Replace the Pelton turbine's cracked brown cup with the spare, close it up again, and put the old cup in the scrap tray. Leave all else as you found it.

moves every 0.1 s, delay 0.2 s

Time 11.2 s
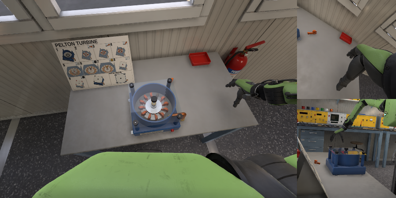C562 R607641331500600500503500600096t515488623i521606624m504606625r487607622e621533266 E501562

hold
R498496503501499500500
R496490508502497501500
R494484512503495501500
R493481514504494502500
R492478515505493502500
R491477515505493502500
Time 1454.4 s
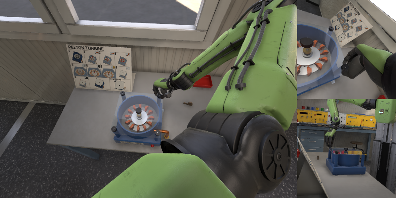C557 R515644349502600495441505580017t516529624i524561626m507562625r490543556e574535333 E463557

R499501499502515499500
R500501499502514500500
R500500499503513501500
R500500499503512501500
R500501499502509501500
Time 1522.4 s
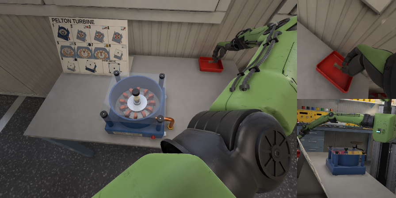C557 R604630407495600500493500600006t515535624i525555626m506557625r489543556e588547324 E463557

R500508501
hold
hold
hold
hold
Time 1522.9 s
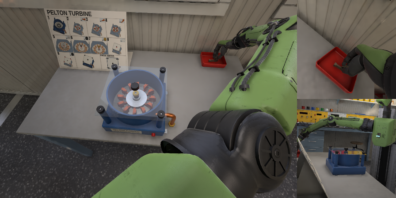C557 R604628408494600499492500600006t515535624i525555626m506557625r489543556e588546324 E463557

hold
R500502499
R500504499e500504500
R500505500
hold
hold
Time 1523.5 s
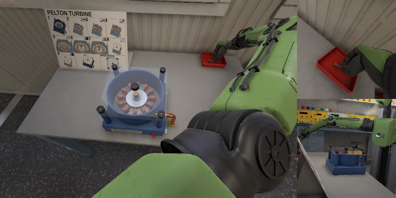C557 R604628408494600499492500600006t515535624i525555626m506557625r489543556e588547324 E463557

hold
Rt502514495i497491496m500494497
Rt501506499i499496499m500498499
Rt500499500i500501500m500501500
Rt500498500i500502500m500502500
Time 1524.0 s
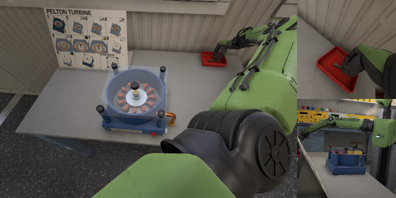C557 R604628408494600499492500600006t515535624i524555625m506557625r489543556e588546324 E463557

Rt500497500i500503500m500503500
Rt500497500i500504500m500504500
Rt500491500i500512500m500510500r500498504
Rt500494500r501497506
Ri499507500r501498507
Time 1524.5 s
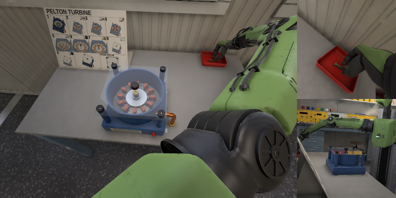C557 R604628408494600499492500600015t515531625i525559626m506561625r489543556e588546324 E463557

Rr500499506
Rr500500504
hold
hold
hold
R500498500
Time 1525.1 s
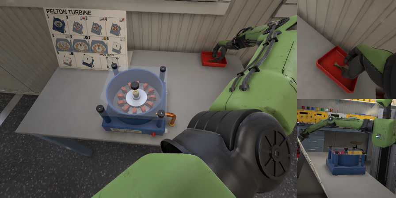C557 R604628408494600499492500600028t515525625i524568626m506569625r490540566e588546324 E463557

R500493500e500492500
R499485500e500484500
R499477499e499479500
R499472499e499477501
R500472499e499476501
R499475499e499477500
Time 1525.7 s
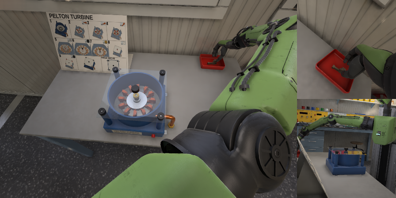C557 R604627408494600499492501600028t515525625i524568626m506569625r490540566e588546324 E463557

R499476499e500477500
R499476499e500477500
R500476498e500477500
R500480498e500478500
R499487499e501482499
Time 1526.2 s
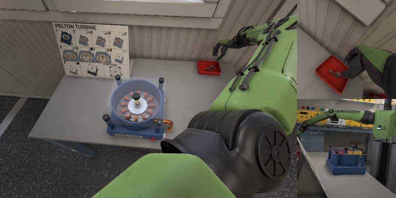C557 R604627408494600499492501600028t515525625i524568626m506569625r490540566e588546324 E463557

R499495499
hold
hold
hold
hold
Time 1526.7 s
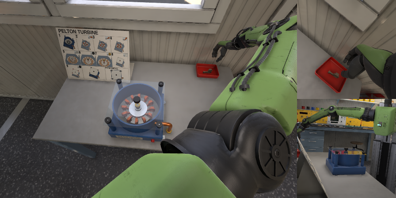C557 R604628408494600499492500600028t515525625i524568626m506569625r490540566e588546324 E463557

R499499498499500501500
R498500495498499502500t500497500i500504500m500503500
R497502492496499504500t500495500i500506500m500505500
R496502488495499506500t500497500i500503500m500503500
R495501484493498508500t500492500i500508500m500508500
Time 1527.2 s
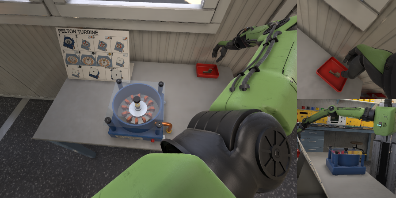C557 R603629406491600496491503600034t515523625i524571626m506571625r490540566e588547324 E463557

R494501480492498509500t500497500i500502500m500503500
R494501478491498510500t500490500i500510500m500510500
R493500477490497510500t500497500i500502500m500502500
R493499477490497510500t500490500i500509500m500509500
R494499478490498510500t500497500i500502500m500502500
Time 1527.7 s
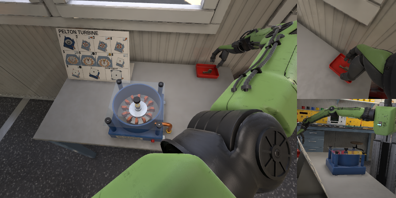C557 R599630395476595481486516598052t515514625i524581626m506581625r490540566e590548322 E463557

R495498478491498509500t500490500i500510500m500510500
R495497479491498508500t500497500i500503500m500503500
R495497481492498507500t500489500i500510500m500511500
R496498485494498506500t500495500i500505500m500505500
R497498490496499505500t500488500i500512500m500512500
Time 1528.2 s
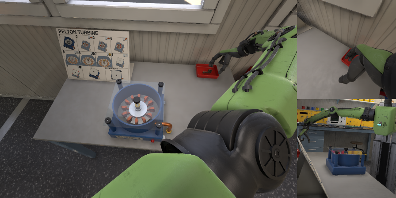C557 R596628383462586466479528594070t515504625i524589626m506589625r490540566e592550320 E463557

R498499493497499503500t501487498i500510499m500513500
Ri500510498
hold
hold
R500499500
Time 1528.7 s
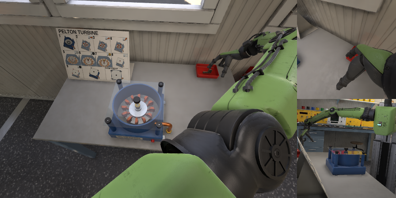C557 R595628380459583462476531592096t515489623i524602625m507605626r490540566e592550320 E463557

hold
hold
hold
hold
hold
